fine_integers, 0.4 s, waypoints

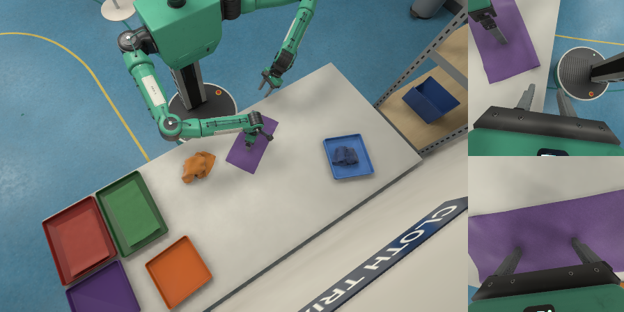R 601 54 794, 0 0 -100, 54 -84 0, 105. L 421 236 874, 0 -47 -88, -100 0 0, 46. Base. Camera 1021 -304 2015, -31 18 -94, 53 85 -1
60083,5435,79354,-30126,-8880,-58,10475,42111,23594,87441,19438,-19522,4865,4575,0,0,0

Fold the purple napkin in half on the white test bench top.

58937,5801,79151,-28901,-12295,-41,10473,42132,23594,87435,19443,-19525,4856,4575,2,11,1
